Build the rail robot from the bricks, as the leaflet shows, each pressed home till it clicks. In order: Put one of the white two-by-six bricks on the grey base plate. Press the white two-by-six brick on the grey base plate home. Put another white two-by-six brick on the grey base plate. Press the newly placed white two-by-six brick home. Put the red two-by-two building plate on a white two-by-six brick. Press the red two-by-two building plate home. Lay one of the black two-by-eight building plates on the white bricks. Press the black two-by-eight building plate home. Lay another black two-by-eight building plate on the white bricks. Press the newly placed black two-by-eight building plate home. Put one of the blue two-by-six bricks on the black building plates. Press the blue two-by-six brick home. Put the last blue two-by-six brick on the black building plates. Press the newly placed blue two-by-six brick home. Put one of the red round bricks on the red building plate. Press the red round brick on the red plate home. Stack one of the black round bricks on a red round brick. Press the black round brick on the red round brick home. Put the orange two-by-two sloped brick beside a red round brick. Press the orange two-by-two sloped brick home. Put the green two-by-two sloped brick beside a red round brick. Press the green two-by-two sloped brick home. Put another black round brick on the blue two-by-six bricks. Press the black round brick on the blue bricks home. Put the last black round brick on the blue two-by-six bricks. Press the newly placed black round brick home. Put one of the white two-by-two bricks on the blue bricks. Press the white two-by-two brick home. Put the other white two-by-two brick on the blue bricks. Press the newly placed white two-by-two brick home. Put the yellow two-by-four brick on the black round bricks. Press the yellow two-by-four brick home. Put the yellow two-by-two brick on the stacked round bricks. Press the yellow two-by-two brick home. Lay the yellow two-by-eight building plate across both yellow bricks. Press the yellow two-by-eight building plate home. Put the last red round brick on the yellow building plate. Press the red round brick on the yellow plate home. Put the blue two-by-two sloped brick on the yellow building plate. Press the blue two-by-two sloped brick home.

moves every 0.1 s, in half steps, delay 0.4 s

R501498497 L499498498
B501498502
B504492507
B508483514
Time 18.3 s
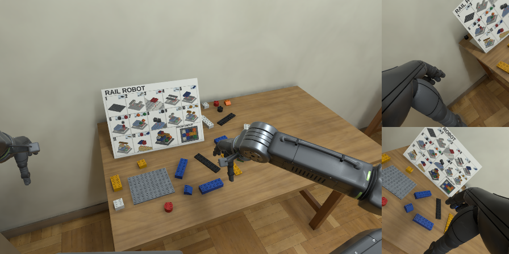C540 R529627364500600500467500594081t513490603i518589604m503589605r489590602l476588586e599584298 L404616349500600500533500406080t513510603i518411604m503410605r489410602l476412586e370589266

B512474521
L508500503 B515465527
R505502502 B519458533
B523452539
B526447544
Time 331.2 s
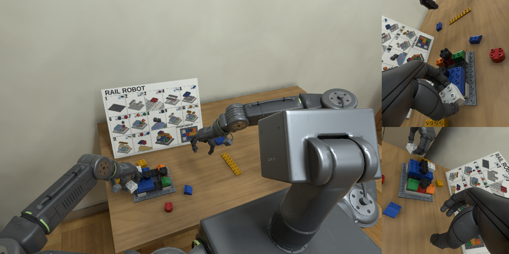C540 R518656406500600500405500531041t513513605i520566605m505567605r492534555l482533550e614597396 L456672379500600499431500428026t514481604i520443605m506443605r492464547l482465543e419621293

L513526509500530500500
L506532504500514500500
L502528499
hold
hold
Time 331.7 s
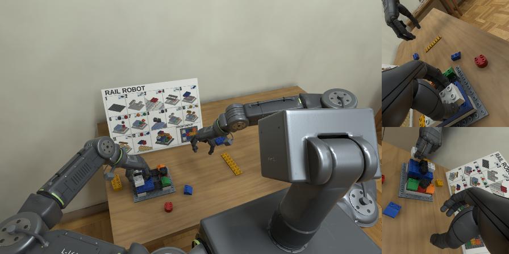C540 R518656406500600500405500531041t513513605i520566605m505567605r492534555l482533550e614597396 L462671383501600500407500464026t513482604i520443605m506443605r492464547l482465543e422623305

hold
L502500499
hold
hold
L502502504500502500500
L501506506500504500500
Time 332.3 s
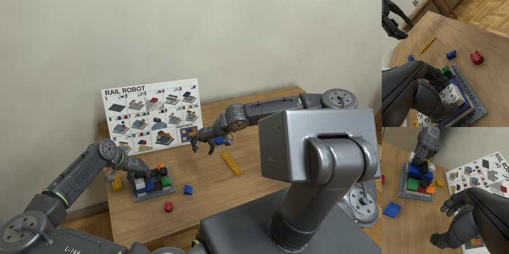C540 R518656406500600500405500531041t513513605i520566605m505567605r492534555l482533550e614597396 L462675383501600499406500466026t513482604i520443605m506443605r492464547l482465543e423625306

L499506507
L499506503
hold
L503500496
hold
L502498499
hold
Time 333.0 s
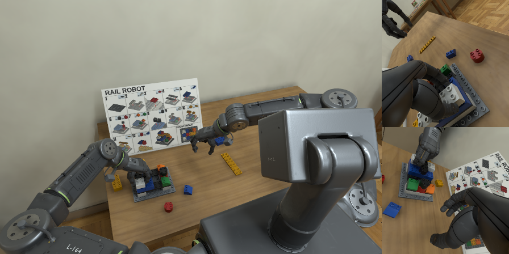C540 R518656406500600500405500531041t513513605i520566605m505567605r492534555l482533550e614597396 L461677384501600499405500468026t513482604i520443605m506443605r492464547l482465543e423626308

L501500502
hold
L500500500
L499500498
L498500496
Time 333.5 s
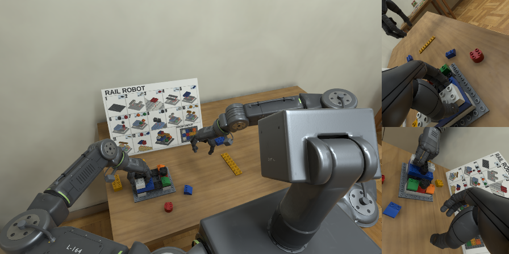C540 R518656406500600500405500531041t513513605i520566605m505567605r492534555l482533550e614597396 L461677384501600499405500468026t513482604i520443605m506443605r492464547l482465543e423626308

L500500496
hold
L503502496
L504504498
L502510499
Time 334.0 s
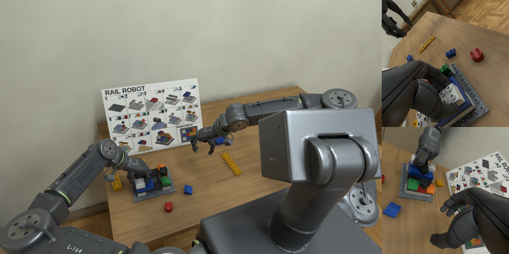C540 R518656406500600500405500531041t513513605i520566605m505567605r492534555l482533550e614597396 L461677385501600499405500468026t513482604i520443605m506443605r492464547l482465543e423626308

L503514501
L502514499
hold
hold
L502504499t502479494i499509497m499509496
